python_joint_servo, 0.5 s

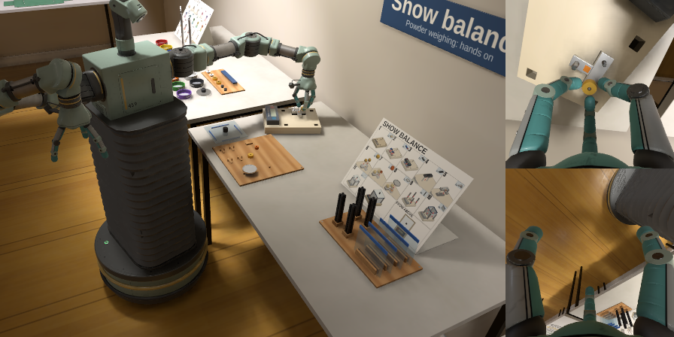R joints 125 67 -94 123 -112 135 99, 339 -328 305, 0 0 -100, 0 100 0, 142, tips 0 -82 147, 71 41 147, -71 41 147. L joints 85 95 -96 59 -110 99 134, 247 754 75, 3 -8 -100, -93 -36 0, 29, tips 0 23 146, 20 -11 147, -19 -11 147. Torso joints 278. Base. Camera 1520 -662 1029, -62 54 -58, 64 77 2
right.servo_j([2.189, 1.172, -1.640, 2.145, -1.961, 2.350, 1.733])
right.gripper.move(0.142)
right.move_thumb(0.000, -0.082, 0.147)
right.move_index(0.071, 0.041, 0.147)
right.move_middle(-0.071, 0.041, 0.147)
left.servo_j([1.490, 1.665, -1.675, 1.033, -1.917, 1.730, 2.331])
left.gripper.move(0.029)
left.move_thumb(0.000, 0.023, 0.146)
left.move_index(0.020, -0.011, 0.147)
left.move_middle(-0.019, -0.011, 0.147)
torso.move(0.278)
base.move(0.000, 0.000, 0.000)

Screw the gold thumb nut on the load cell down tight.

left.servo_j([1.461, 1.658, -1.678, 1.017, -1.875, 1.699, 2.859])
left.gripper.move(0.019)
left.move_thumb(0.000, 0.019, 0.146)
left.move_index(0.015, -0.009, 0.147)
left.move_middle(-0.015, -0.009, 0.147)
